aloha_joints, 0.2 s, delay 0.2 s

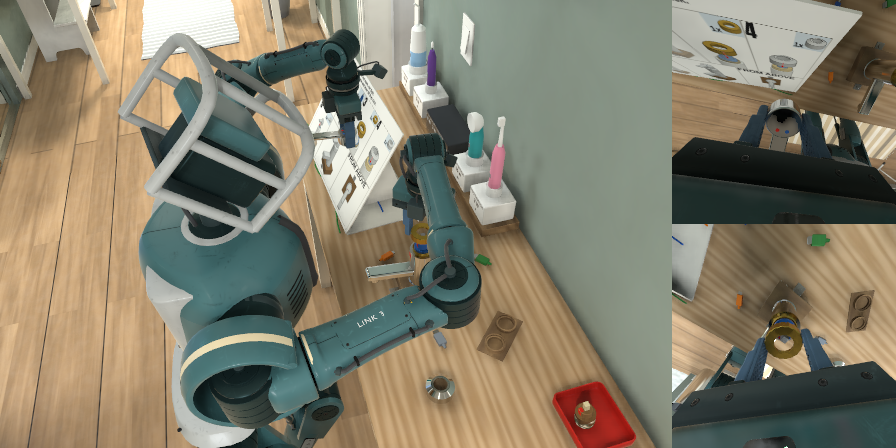R joints 94 -10 -87 75 -87 93 -148, 393 144 178, 0 0 -100, 80 -59 0, 48. L joints -20 87 48 126 106 -115 41, 288 388 263, -1 0 -100, 6 -100 0, 44. Torso joints 432. Base. Camera 163 -657 1062, 5 70 -71, 98 -16 -9
[-0.345, 1.527, 0.842, 2.199, 1.846, -1.999, 0.719, 0.40, 1.641, -0.181, -1.522, 1.311, -1.513, 1.623, -2.582, 0.43, 0.432, 0.000, 0.000, 0.000]

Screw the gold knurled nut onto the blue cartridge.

[-0.345, 1.528, 0.843, 2.199, 1.846, -2.000, 0.720, 0.31, 1.617, -0.179, -1.544, 1.314, -1.531, 1.600, -2.582, 0.34, 0.432, 0.000, 0.000, 0.000]
